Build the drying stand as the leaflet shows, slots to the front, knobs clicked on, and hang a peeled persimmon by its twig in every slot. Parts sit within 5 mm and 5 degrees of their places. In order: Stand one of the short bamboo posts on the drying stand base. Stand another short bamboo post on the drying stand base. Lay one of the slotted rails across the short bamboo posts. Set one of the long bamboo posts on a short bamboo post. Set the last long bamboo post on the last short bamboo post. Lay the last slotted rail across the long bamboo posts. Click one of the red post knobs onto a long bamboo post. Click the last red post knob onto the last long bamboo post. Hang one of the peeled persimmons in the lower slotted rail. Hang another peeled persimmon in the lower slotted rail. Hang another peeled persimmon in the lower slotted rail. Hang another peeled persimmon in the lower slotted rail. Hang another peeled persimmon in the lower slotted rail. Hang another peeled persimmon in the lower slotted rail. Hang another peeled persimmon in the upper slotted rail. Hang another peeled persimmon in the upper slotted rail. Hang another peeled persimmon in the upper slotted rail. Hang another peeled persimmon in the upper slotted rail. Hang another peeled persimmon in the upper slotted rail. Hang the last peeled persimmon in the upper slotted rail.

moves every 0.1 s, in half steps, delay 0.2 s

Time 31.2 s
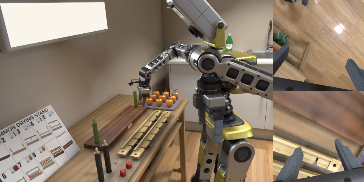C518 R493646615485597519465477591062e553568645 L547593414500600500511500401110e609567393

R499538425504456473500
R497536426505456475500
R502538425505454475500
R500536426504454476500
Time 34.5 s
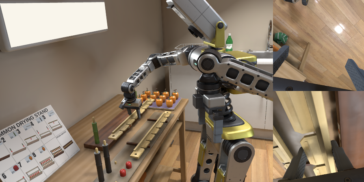C518 R480650590511597524409500541046e522575627 L547593414500600500511500401110e609567393

R445410540e491460497
R438426545
R434450549
R439484546
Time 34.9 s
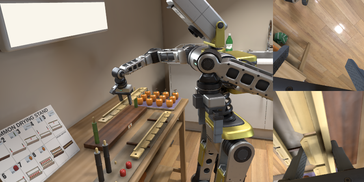C518 R468631599511597523409500541046e520567627 L547593414500600500511500401110e609567393

R450510537
R471516521
hold
hold
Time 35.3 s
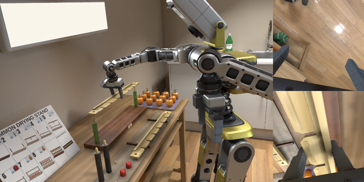C518 R456628608511597523409501541046e516567622 L547593414500600500511500401110e609567393

hold
R502510499501498502500
R502522499
R502524499
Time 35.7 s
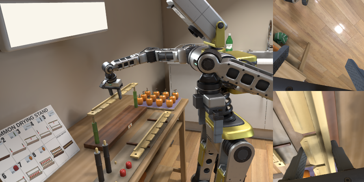C518 R455629608510597524409500541046e516568623 L547593414500600500511500401110e609567393

R499522498498500501500
R499524498
R500530500
R500534500
